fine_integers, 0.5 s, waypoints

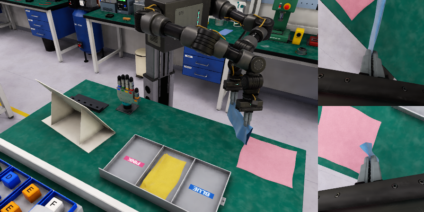R 680 -117 175, 22 -15 -96, -55 -84 0, 2. L 529 -20 175, 21 -14 -97, -55 -84 0, 2. Base. Camera 1089 -1014 924, -62 52 -59, 64 77 1
67960,-11674,17542,29137,-8660,3909,228,52935,-1967,17540,29157,-8717,3807,236,0,0,0

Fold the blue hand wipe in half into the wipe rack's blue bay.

67952,-11677,17551,29138,-8648,3911,189,52935,-1952,17538,29162,-8705,3805,248,2274,15,139
